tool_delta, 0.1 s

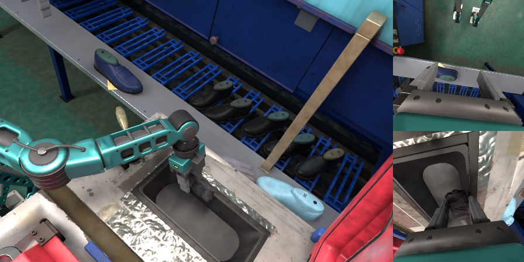R 114 716 379, 26 95 -20, 61 0 79, 47. L -399 507 808, 0 100 0, -78 0 62, 94. Camera 860, 14 78 61, 98 -18 0

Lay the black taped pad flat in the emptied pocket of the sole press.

R473473531500500500490 L500500500
